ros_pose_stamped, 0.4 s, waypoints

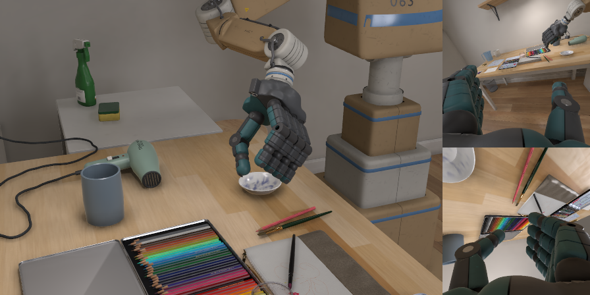R 505 -649 130, 54 -45 -71, 81 51 29, 49, tips 0 -39 180, 43 36 183, 14 36 183, -14 36 183, -43 36 183. L 662 25 206, 25 -96 -15, -94 -20 -27, 156, tips 0 97 180, 43 -93 183, 14 -93 183, -14 -93 183, -43 -93 183. Camera 1415 -1050 588, -87 30 -39, 34 94 -1
right_pose: {position: {x: 0.5046, y: -0.6490, z: 0.1301}, orientation: {x: 0.490, y: 0.784, z: -0.053, w: 0.378}}
right_gripper: {position: 0.0491}
right_thumb: {thumb_x: 0.0000, thumb_y: -0.0390, thumb_z: 0.1800}
right_index: {index_x: 0.0427, index_y: 0.0359, index_z: 0.1832}
right_middle: {middle_x: 0.0142, middle_y: 0.0359, middle_z: 0.1832}
right_ring: {ring_x: -0.0142, ring_y: 0.0359, ring_z: 0.1832}
right_little: {little_x: -0.0427, little_y: 0.0359, little_z: 0.1832}
left_pose: {position: {x: 0.6619, y: 0.0249, z: 0.2065}, orientation: {x: 0.533, y: -0.541, z: 0.565, w: 0.324}}
left_gripper: {position: 0.1564}
left_thumb: {thumb_x: 0.0000, thumb_y: 0.0966, thumb_z: 0.1802}
left_index: {index_x: 0.0427, index_y: -0.0934, index_z: 0.1834}
left_middle: {middle_x: 0.0142, middle_y: -0.0934, middle_z: 0.1834}
left_ring: {ring_x: -0.0142, ring_y: -0.0934, ring_z: 0.1834}
left_little: {little_x: -0.0427, little_y: -0.0934, little_z: 0.1834}

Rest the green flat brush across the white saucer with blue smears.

right_pose: {position: {x: 0.5381, y: -0.5733, z: 0.1112}, orientation: {x: 0.626, y: 0.736, z: -0.087, w: 0.241}}
right_gripper: {position: 0.0494}
right_thumb: {thumb_x: 0.0000, thumb_y: -0.0391, thumb_z: 0.1801}
right_index: {index_x: 0.0427, index_y: 0.0362, index_z: 0.1833}
right_middle: {middle_x: 0.0142, middle_y: 0.0362, middle_z: 0.1833}
right_ring: {ring_x: -0.0142, ring_y: 0.0362, ring_z: 0.1833}
right_little: {little_x: -0.0427, little_y: 0.0362, little_z: 0.1833}
left_pose: {position: {x: 0.6620, y: 0.0251, z: 0.2063}, orientation: {x: 0.532, y: -0.541, z: 0.565, w: 0.324}}
